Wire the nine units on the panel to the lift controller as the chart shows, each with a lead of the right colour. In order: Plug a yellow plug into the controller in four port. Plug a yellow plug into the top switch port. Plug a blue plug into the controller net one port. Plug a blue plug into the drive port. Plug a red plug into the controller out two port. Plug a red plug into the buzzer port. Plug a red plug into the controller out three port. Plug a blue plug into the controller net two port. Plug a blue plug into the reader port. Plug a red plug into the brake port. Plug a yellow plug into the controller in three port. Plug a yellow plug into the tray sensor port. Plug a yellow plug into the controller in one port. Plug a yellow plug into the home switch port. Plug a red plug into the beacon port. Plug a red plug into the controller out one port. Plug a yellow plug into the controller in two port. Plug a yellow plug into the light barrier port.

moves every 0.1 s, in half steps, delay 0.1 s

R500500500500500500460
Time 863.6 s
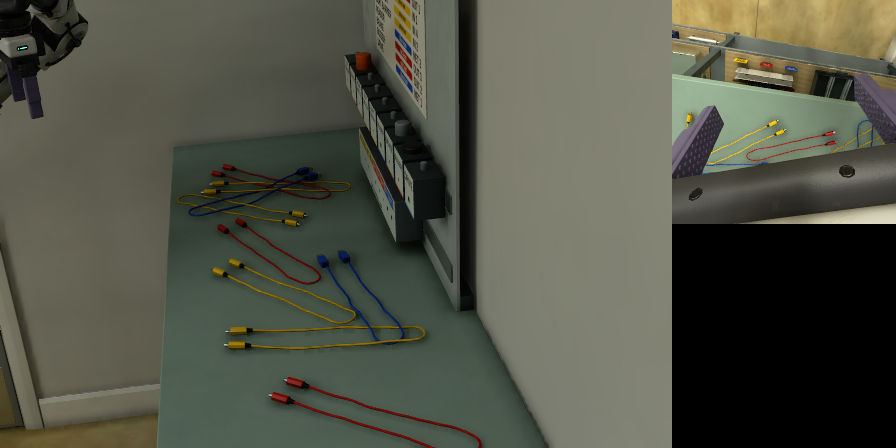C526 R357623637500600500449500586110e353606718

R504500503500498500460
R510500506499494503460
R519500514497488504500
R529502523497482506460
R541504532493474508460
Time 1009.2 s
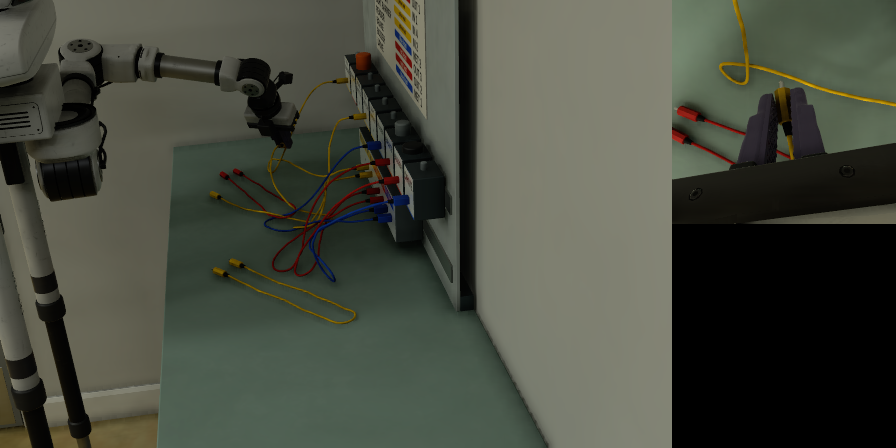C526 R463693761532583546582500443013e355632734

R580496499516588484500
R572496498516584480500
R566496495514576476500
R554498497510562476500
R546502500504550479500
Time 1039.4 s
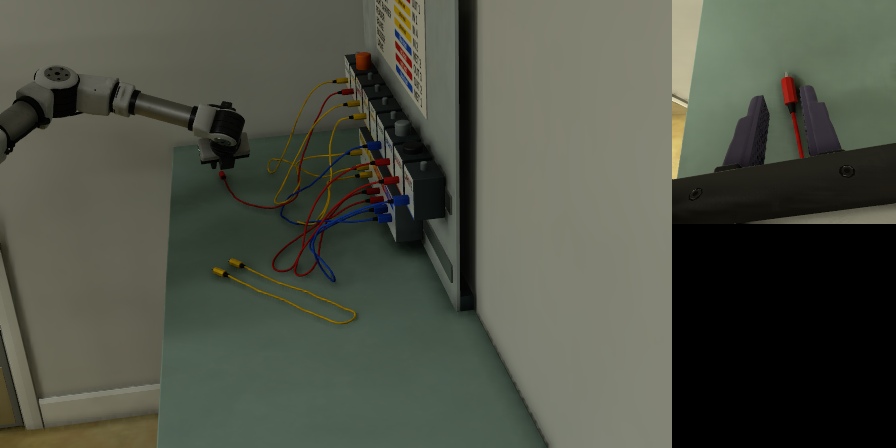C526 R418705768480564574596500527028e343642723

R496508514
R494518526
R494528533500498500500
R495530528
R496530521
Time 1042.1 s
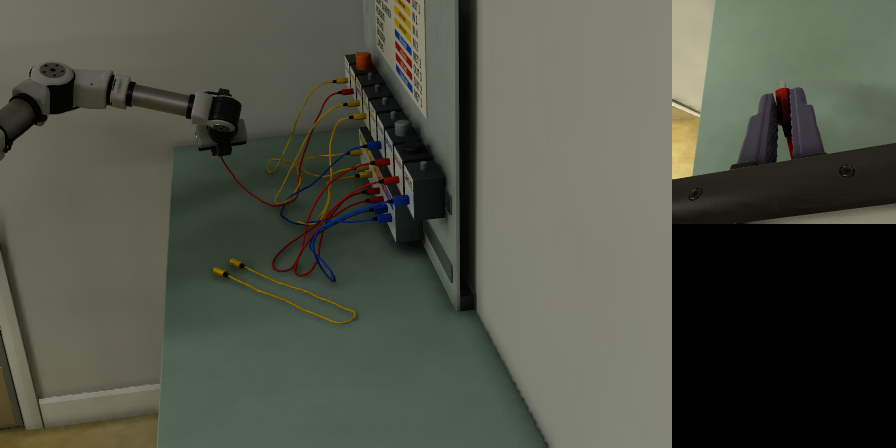C526 R416699776479564574596500528012e341639723

R515474482500512500500
R531466462500528500500
R551458439500546500500
R571452419500564500500
R588448403500576500500
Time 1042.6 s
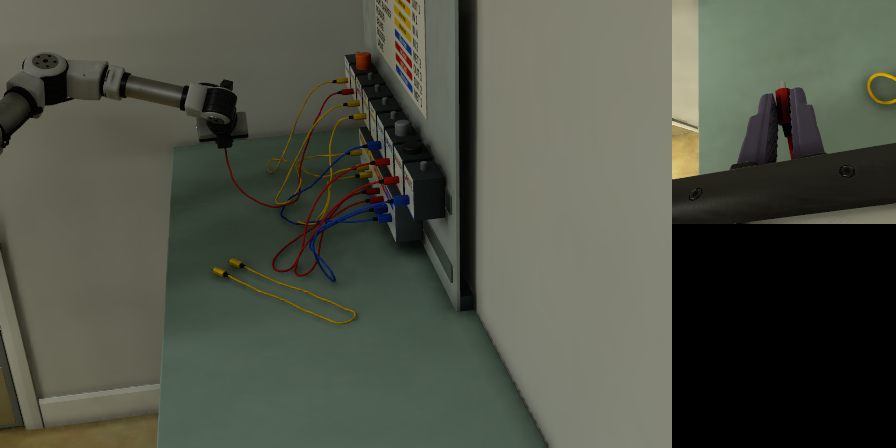C526 R424691766498564577600500503012e337631723

R596448393499584498500e469476502
R599450390499588498500e471502509
R597456391497588499500e476514511
R596466389500588500500e488512507
R594480390500588500500e500514504
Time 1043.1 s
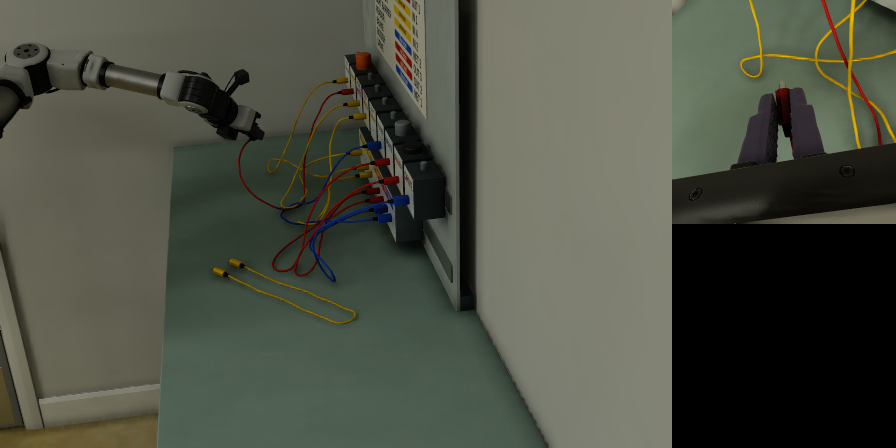C526 R448678739550565558576500435012e331629724

R595492392499586498500
R597508407499574498500
R599524426499562498500
R596544455499542498500
R591560479497524499500
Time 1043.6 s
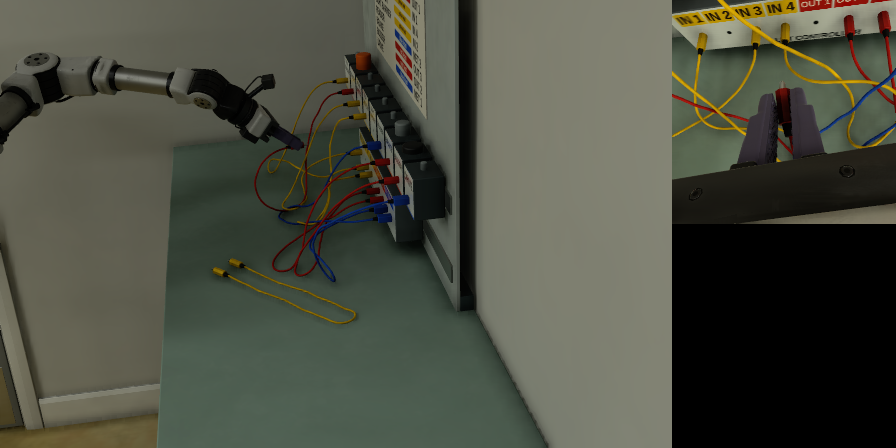C526 R473679716575564516521500402012e342638723

R588574497498510501500
R582578507
R571572513
R560560512
R543542510
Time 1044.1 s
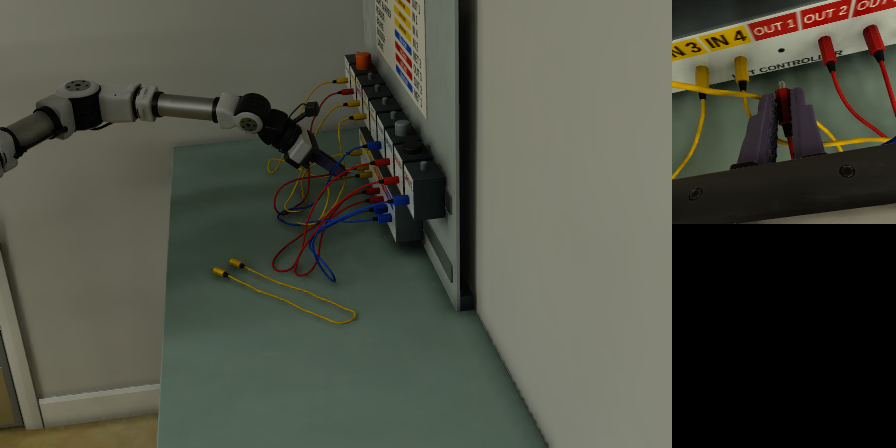C526 R493696716575565510514500401012e360651715

R525528507
R510514506
hold
hold
hold
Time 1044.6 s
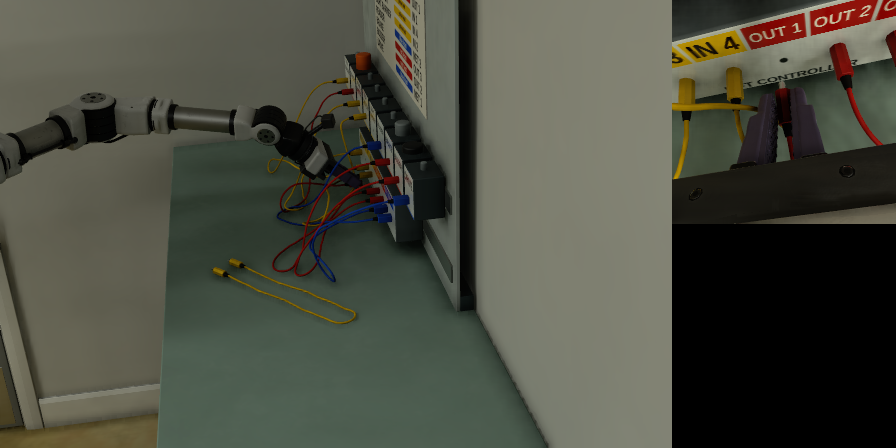C526 R498701717575565511514500401012e364654713

hold
hold
R501502502
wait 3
R506498494502502499500
R513498490501502497500
R516498491
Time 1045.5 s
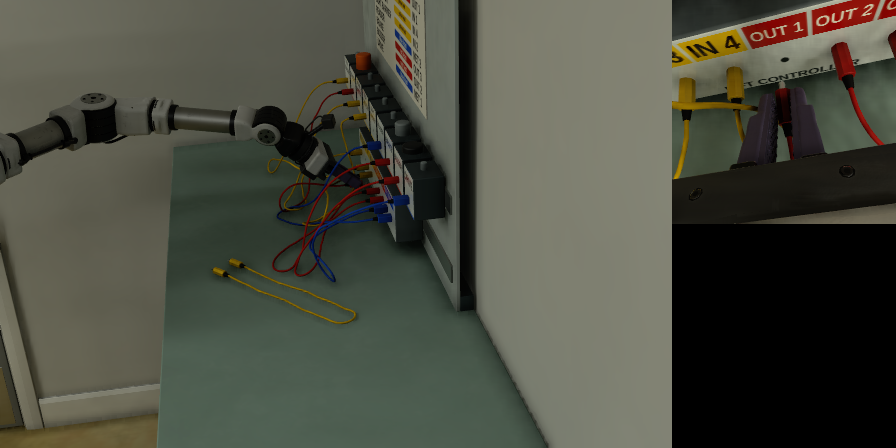C526 R499701717576564511514500401012e365654712

R517498497
R517498502
R515498503
R514498501
R514498504
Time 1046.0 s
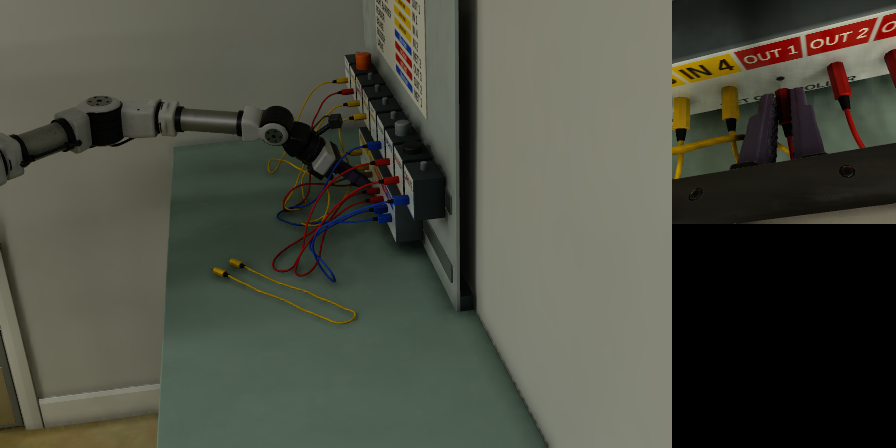C526 R503701716576564510513500401012e368655710

R514500501500502500500
R515500503
R517500502
R520500503
hold
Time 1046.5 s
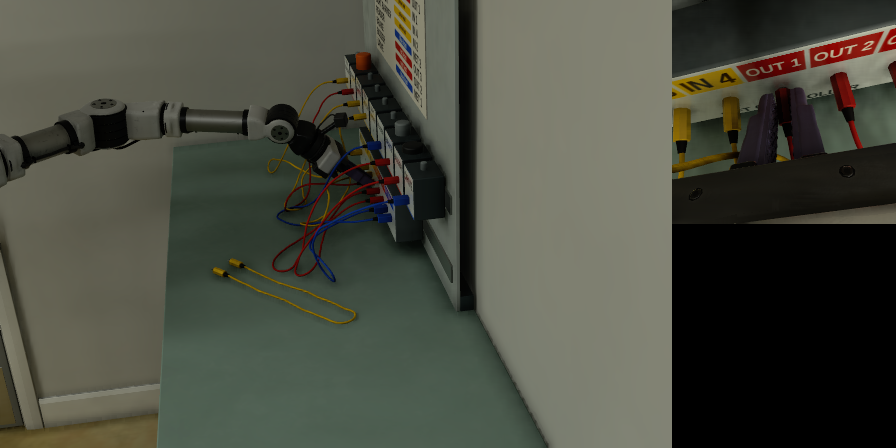C526 R505701717576565510513500401012e371656707

hold
R507500501
R501500502
hold
hold
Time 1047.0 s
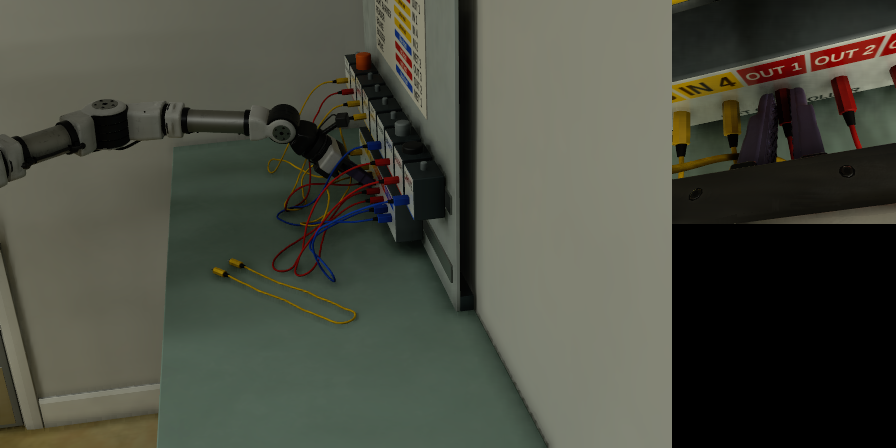C526 R505701717576564510513500401012e371656708

R502498499500500500516
hold
hold
hold
R501500502
hold
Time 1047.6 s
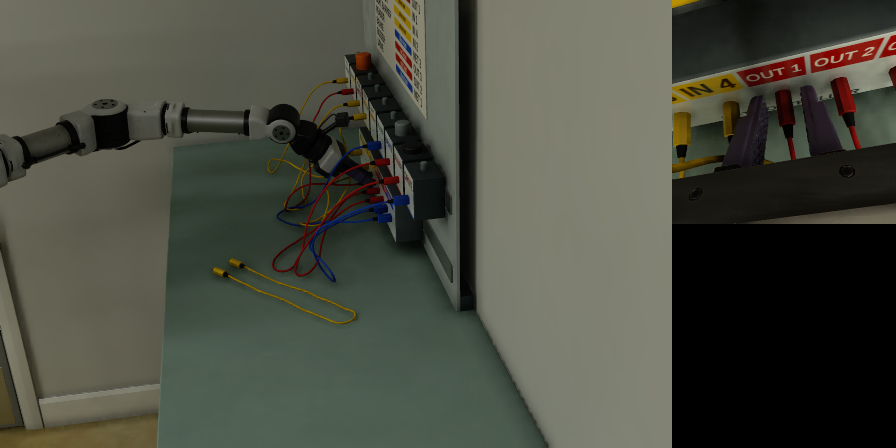C526 R505701717576564510513500401028e371656707

R497498499
R487488498
R476476498
R461460496502498499500
R452452492502494499500
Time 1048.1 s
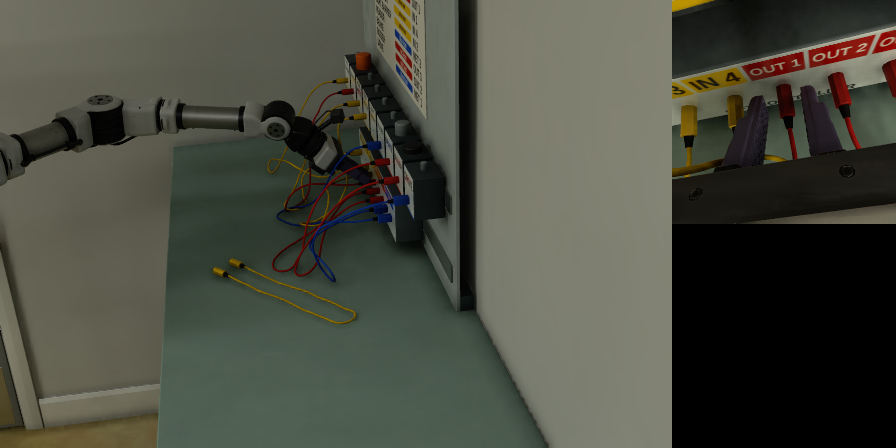C526 R500695716576564511514500401028e366652711

R461452496500482500500
R478460501500468500500
R488462502500450500500
R487458501501434497500e535448464
R470452496501420497500e544446452
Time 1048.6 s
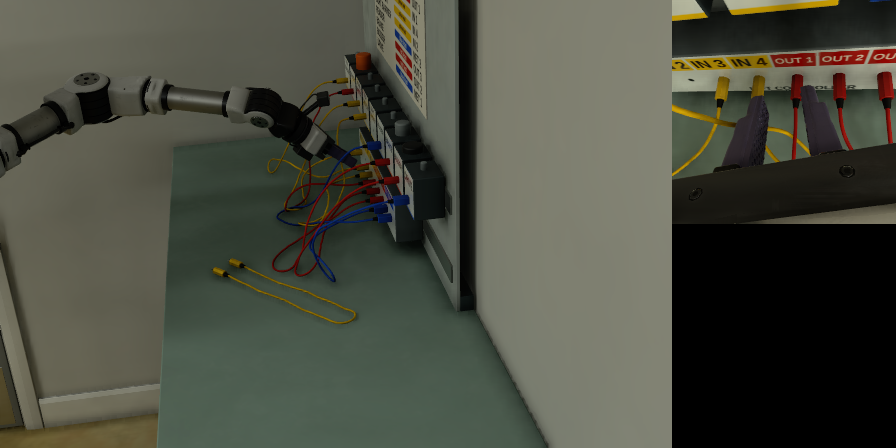C526 R494685716569563535546500411028e365640710

R449450487503410496500e550450442
R427462472503406498500
R413478455503404498500
R398496433504404500500
R392510414503406501500
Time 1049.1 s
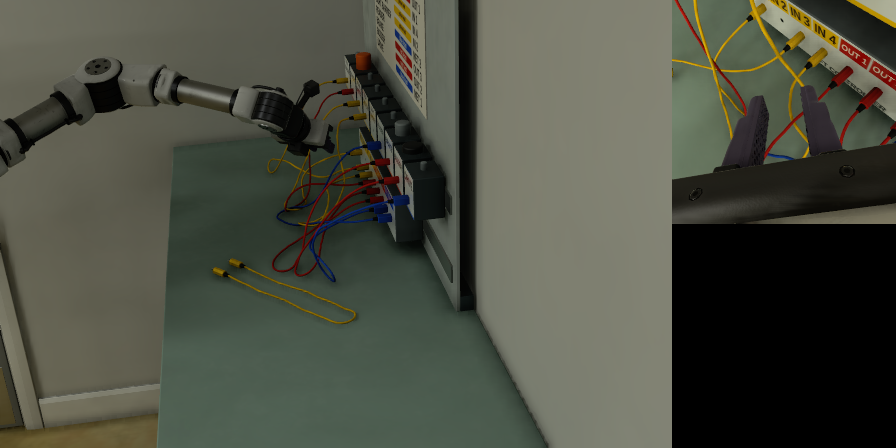C526 R473677705518560578598499479028e378632695

R397524398504412503500e561500413
R406534390502418503500e557488401
R410542376502422503500e555470382
R411552362502422503500e547464363
R419554355502426503500e540474358
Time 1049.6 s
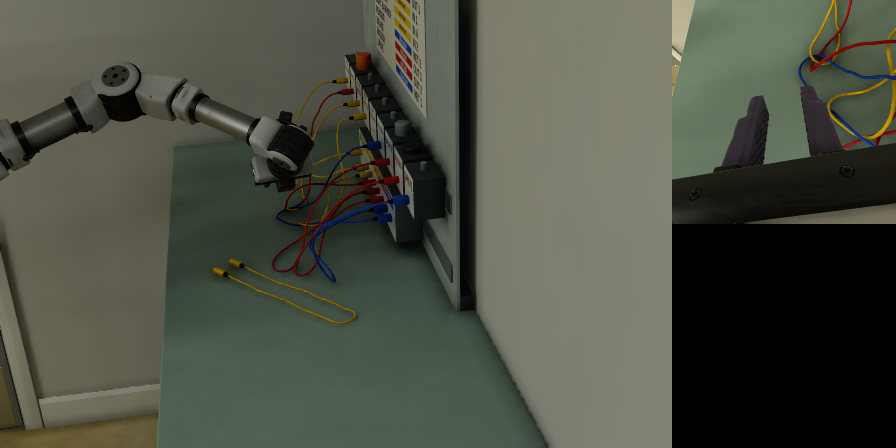C526 R452686678468558575592499540028e391628670

R434552365501436502500e532496377
R452554390499450503500e524518408
R471564424498466501500e521538447
R487566457498482501500
R496552484498492501500
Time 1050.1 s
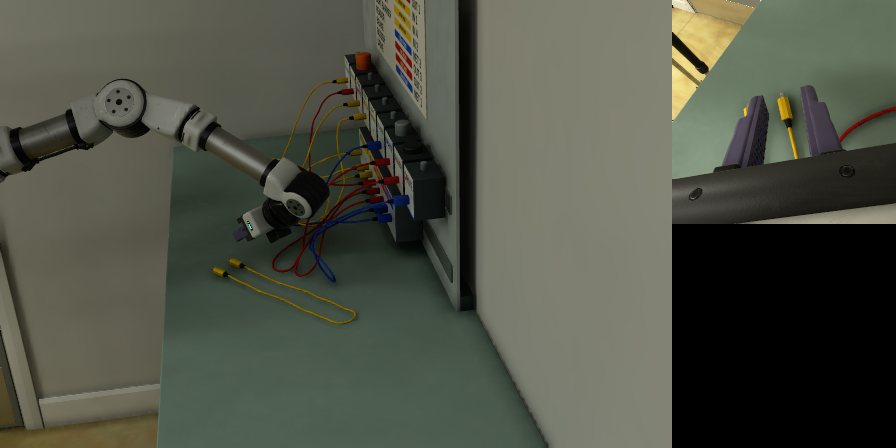C526 R441702654441557557570499572028e398632650

R498530497
R498512501
R498504501
hold
hold
R490508510500498500500
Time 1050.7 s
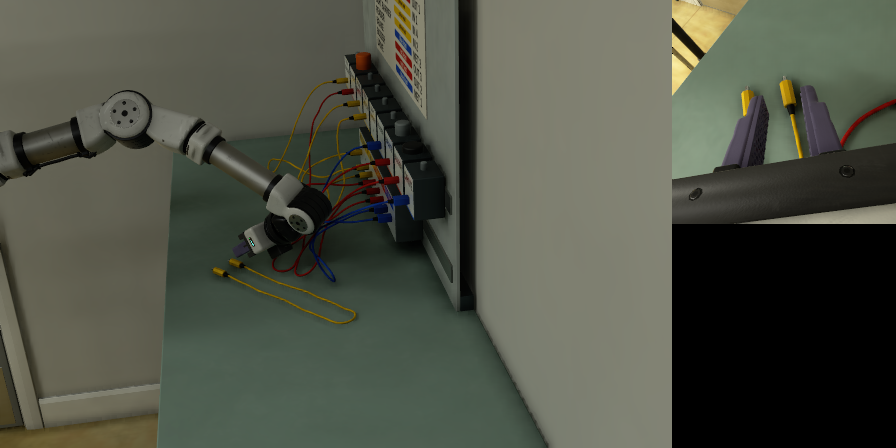C526 R441705654441557557569500572028e398635650

R479518519500496500500
R474526526
R476530523500498500500
R483532519500498500500
R488530511
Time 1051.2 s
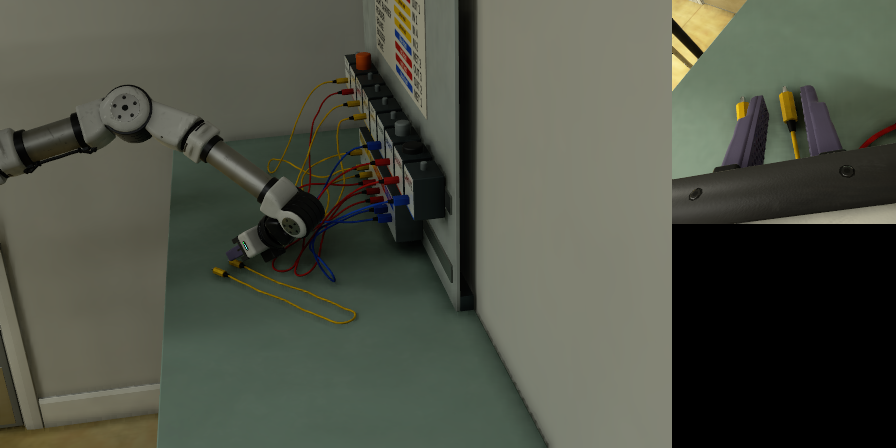C526 R435711659439557556567500574028e397634655

R494524506
R497516502500500500472
R500510500
hold
hold
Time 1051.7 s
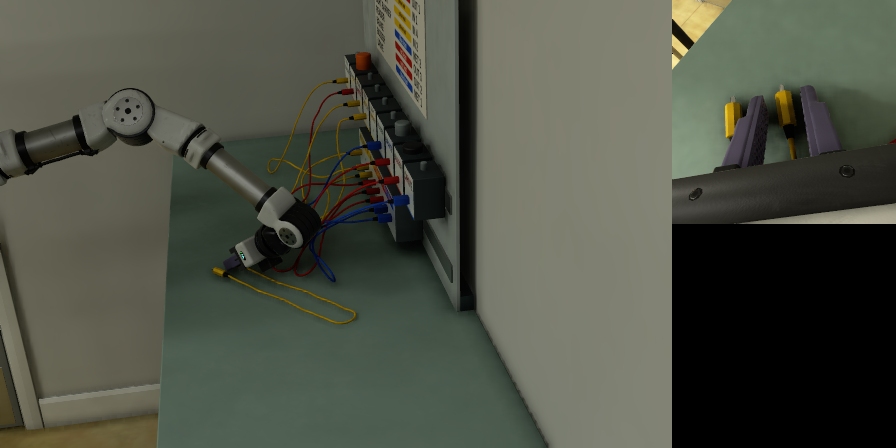C526 R434715660439557555567500574020e398636656

hold
hold
hold
R501496502
R501486502
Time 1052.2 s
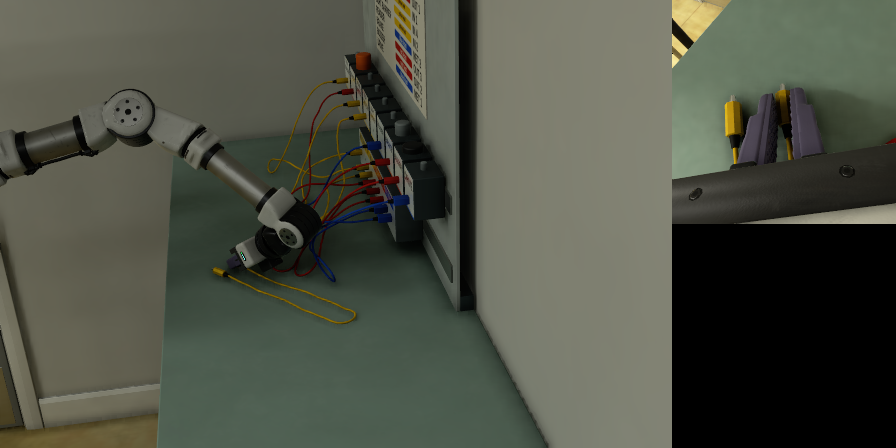C526 R435715660439557555567500574012e398636656

R501462502
R500440500
R500432500
R497440499
R496462500
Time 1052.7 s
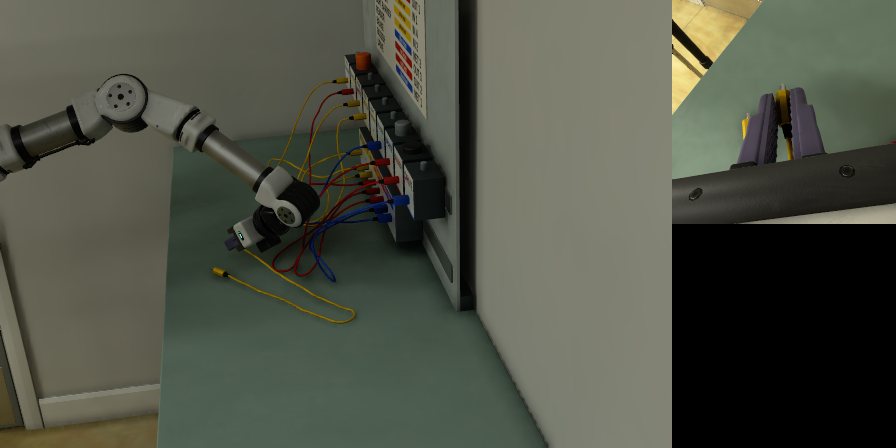C526 R434701660439557555567500574012e395628657

hold
hold
hold
R502492499
R503482501
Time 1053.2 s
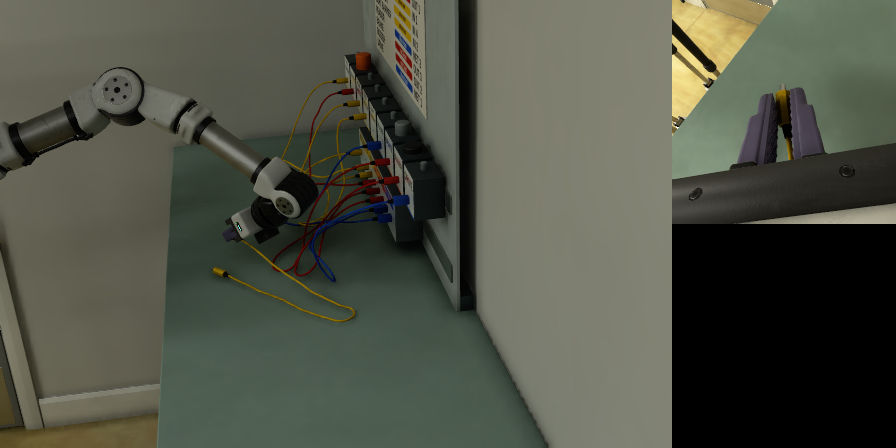C526 R434699660439557555567500574012e394626657

R503476505499502498500e493490516
R503478514496508497500e490488526
R509480529492520493500e482476538
R516480544490532490500e472468552
R524474562483546486500e457464579
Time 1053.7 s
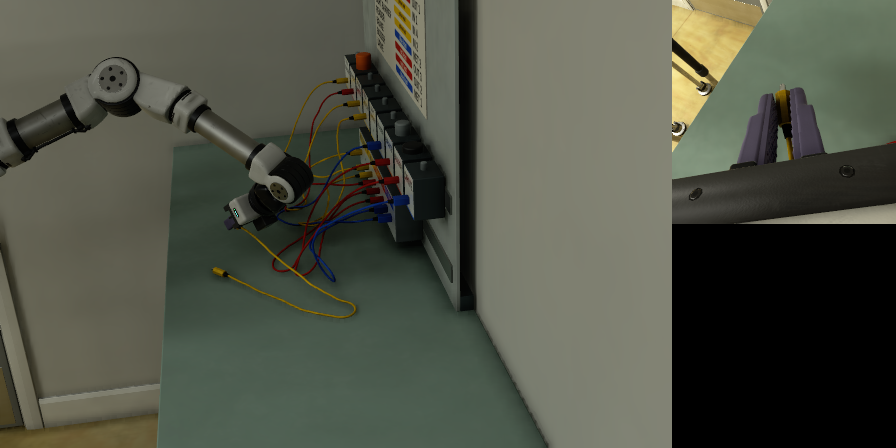C526 R436694666449562560576500565012e391621665

R532470578478558485500e443468603
R539466595473570488500e427474619
R540466604472578491500e414492633
R537470610476582495500e406520640
R536472613483584498500e402546635
